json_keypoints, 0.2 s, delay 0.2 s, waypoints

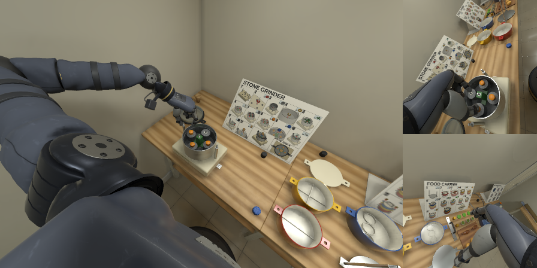R 522 -397 451, 0 0 -100, 62 -79 0, 96, tips 15 -12 123, 21 106 124, 4 106 125, -13 107 122, -28 104 102. L 389 361 259, 0 -1 -100, -64 76 -1, 19, tips 15 -23 124, 15 -71 125, 6 -43 74, -10 -41 66, -21 -39 60. Base. Head 40 52. Camera 107 48 713, 48 40 -78, 64 -77 0
{"right": {"points": [521.8, -397.1, 570.8, 486.3, -351.3, 450.8, 558.0, -442.5, 450.8], "thumb": [15.0, -12.0, 123.1], "index": [21.1, 105.7, 124.2], "middle": [4.0, 106.2, 125.3], "ring": [-12.5, 106.7, 121.6], "little": [-28.1, 104.4, 102.2]}, "left": {"points": [389.1, 362.0, 379.2, 376.4, 375.7, 259.1, 401.3, 346.2, 259.3], "thumb": [15.4, -23.5, 124.3], "index": [15.3, -70.8, 125.4], "middle": [6.2, -43.4, 74.4], "ring": [-9.8, -40.6, 66.1], "little": [-20.9, -38.8, 59.7]}, "base": [0.0, 0.0, 0.000], "head": [0.698, 0.900]}

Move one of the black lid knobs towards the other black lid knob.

{"right": {"points": [524.0, -395.7, 570.7, 487.6, -350.1, 450.9, 559.7, -440.9, 450.5], "thumb": [14.9, -11.9, 123.1]}, "left": {"points": [389.1, 362.4, 378.5, 377.1, 376.6, 258.4, 401.6, 347.0, 258.6], "thumb": [15.3, -23.2, 124.4], "index": [15.1, -70.3, 125.4], "middle": [6.2, -43.6, 74.2], "ring": [-9.8, -40.7, 66.1], "little": [-20.7, -38.7, 59.7]}, "base": [26.7, 1.3, 0.107], "head": [0.685, 0.898]}
